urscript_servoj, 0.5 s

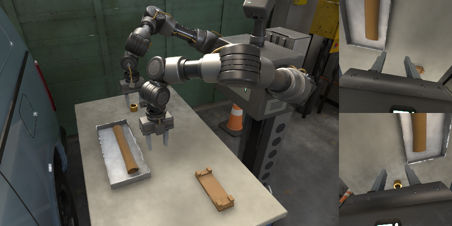R joints 118 14 -117 86 -72 28 70, 576 -152 126, 0 0 -100, 100 -1 0, 50. L joints 119 15 -121 87 -69 29 69, 579 163 125, 1 0 -100, -100 2 -1, 50. Torso joints 653. Base. Camera 785 787 690, -32 -77 -55, -92 39 -1
servoj([2.0560, 0.2446, -2.0480, 1.4939, -1.2572, 0.4969, 1.2264]) # right
rq_move(139) # right
servoj([2.0827, 0.2569, -2.1055, 1.5112, -1.2052, 0.5110, 1.1971]) # left
rq_move(139) # left
set_torso([0.653])
set_base([0.000, 0.000, 0.0000])

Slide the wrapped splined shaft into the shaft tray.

halt
